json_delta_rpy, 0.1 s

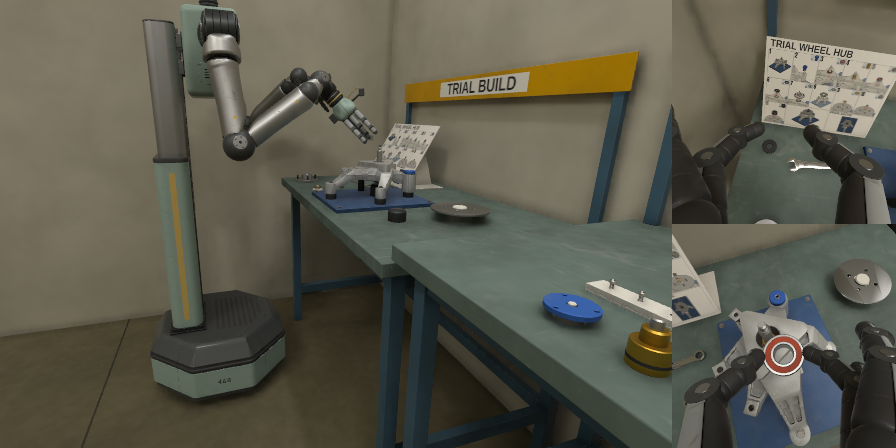R 542 -289 1021, 66 -19 -73, -27 -96 1, 37, tips 0 -29 144, 23 78 145, 0 26 146, -23 79 145. L 612 191 1120, 85 6 -53, 7 -100 1, 39, tips 0 29 145, 23 -103 129, 0 -28 147, -23 -102 129. Base. Camera 0 -1558 1088, 31 91 -28, 95 -32 1

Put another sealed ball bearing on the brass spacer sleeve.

{"right": {"position": {"x": 6.4, "y": 1.8, "z": -0.5}, "grip": 0.18}}
